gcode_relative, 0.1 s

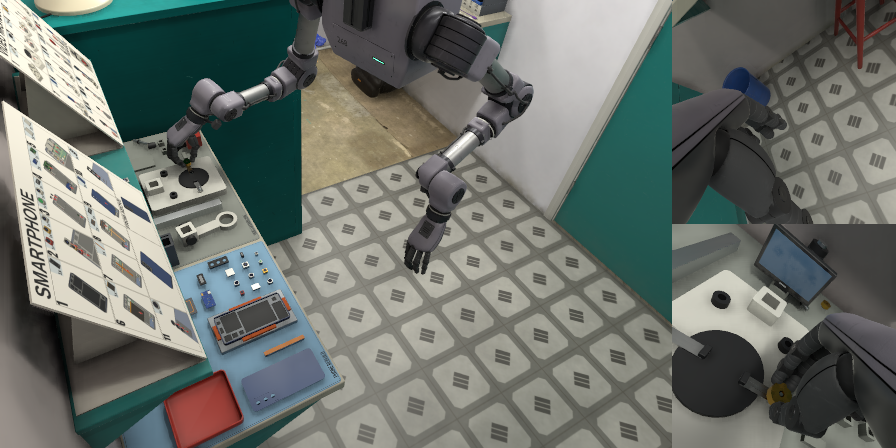R 410 -380 897, 0 1 -100, 96 -28 0, 16, tips 11 31 124, 22 61 126, 5 63 125, -12 41 58, -27 39 53. L 83 307 826, -33 10 -94, -94 7 34, 96, tips 15 12 123, 26 -105 124, 5 -106 125, -16 -106 122, -40 -102 103. Base. Camera 899 721 1857, -50 -46 -73, -72 69 5

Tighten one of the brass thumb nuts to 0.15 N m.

T1 G91 G1 X-0.4 Y0.3 Z0.0 A0.0 B0.0 C0.0 S1.4
T1 M100 (thumb) 0.9 1.8 -1.0
